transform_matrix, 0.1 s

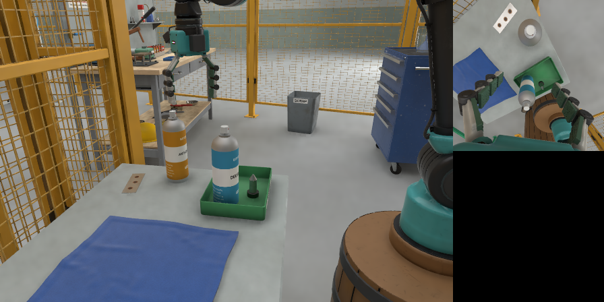R 680 337 1064, 0 0 -100, 0 -100 0, 102. Camera -43 709 1252, 78 -50 -38, -55 -83 -2
matrix: 1.000 0.000 -0.003 0.680 0.000 -1.000 0.000 0.337 -0.003 0.000 -1.000 1.064; gripper: 0.102

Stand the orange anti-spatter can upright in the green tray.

matrix: 1.000 -0.001 0.003 0.726 -0.001 -1.000 0.000 0.343 0.003 0.000 -1.000 1.063
